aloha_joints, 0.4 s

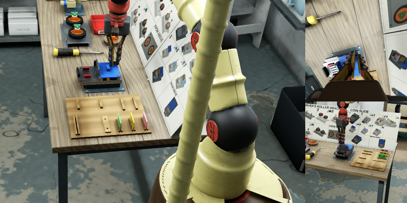R joints 6 41 22 62 -1 55 27, 751 -101 81, 1 1 -100, -54 -84 -1, 7. Torso joints 254. Base. Camera -655 735 1113, 65 -48 -60, -53 -84 10
[0.110, 0.716, 0.383, 1.081, -0.016, 0.954, 0.466, 0.06, 0.254, 0.000, 0.000, 0.000]

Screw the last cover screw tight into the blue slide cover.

[0.107, 0.720, 0.379, 1.077, -0.021, 0.966, 0.790, 0.04, 0.254, 0.000, 0.000, 0.000]
